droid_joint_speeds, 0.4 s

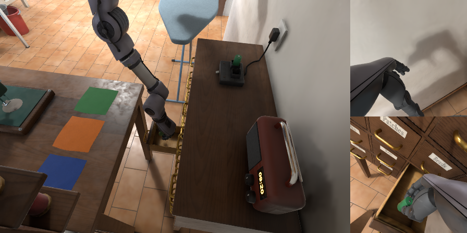R joints -4 8 39 19 -20 -11, 220 -358 606, -35 3 -94, 93 -7 -35, 17, tips 16 31 124, 22 64 126, 5 62 125, -12 56 122, -30 57 110. L joints 1 27 112 22 -74 10, 487 386 1024, 0 0 -100, -100 0 0, 96, tips 15 12 123, 26 -105 124, 5 -106 125, -16 -106 122, -40 -102 103. Torso joints 614. Base. Camera 333 -812 1406, -7 57 -82, 99 15 2

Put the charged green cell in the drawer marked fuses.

[-0.05, 0.00, 0.12, -0.05, -0.06, 0.06, 0.98, -0.002, 0.000, 0.002, 0.000, 0.000, 0.000, 0.000, 0.000, 0.000, 0.000, 0.000, 0.000, 0.000, 0.000, 0.000, 0.01, 0.01, 0.02, 0.01, -0.02, 0.01, 0.00, 0.000, 0.000, 0.000, 0.000, 0.000, 0.000, 0.000, 0.000, 0.000, 0.000, 0.000, 0.000, 0.000, 0.000, 0.000, -0.071, 0.000, 0.000, 0.000]
